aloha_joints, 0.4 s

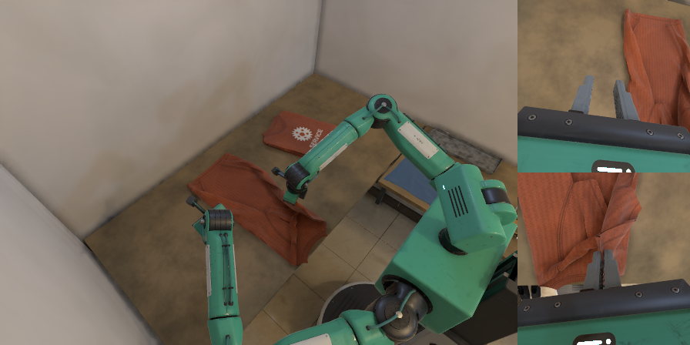R joints 109 9 -111 95 -82 78 67, 565 23 172, 14 -13 -98, 25 -95 16, 3. L joints 94 63 -82 103 76 -67 -140, 691 350 291, 61 -14 -78, -9 -99 11, 29. Torso joints 607. Base. Camera 152 611 1242, 45 -44 -78, -73 -69 -3
[1.647, 1.094, -1.435, 1.789, 1.325, -1.165, -2.450, 0.27, 1.899, 0.161, -1.931, 1.661, -1.426, 1.360, 1.165, 0.03, 0.607, 0.000, 0.000, 0.000]

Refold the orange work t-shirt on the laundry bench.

[1.647, 1.094, -1.435, 1.789, 1.325, -1.165, -2.450, 0.27, 1.836, 0.046, -1.940, 1.586, -1.489, 1.323, 1.063, 0.00, 0.607, 0.000, 0.000, 0.000]
